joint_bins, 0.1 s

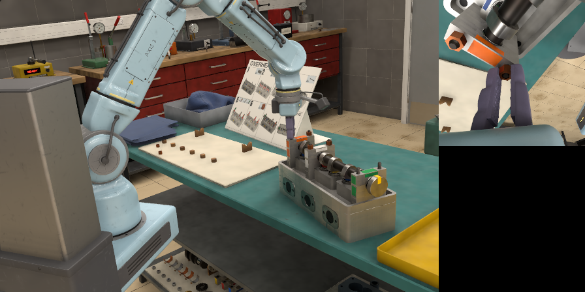R joints 37 31 -5 103 -11 53 -152, 439 -331 168, 0 -1 -100, -100 -7 0, 12. Torso joints 501. Base. Camera -688 -627 535, 87 39 -32, 38 -92 -9

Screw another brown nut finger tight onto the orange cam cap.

124 128 123 128 132 128 146 0 128 128 128 128
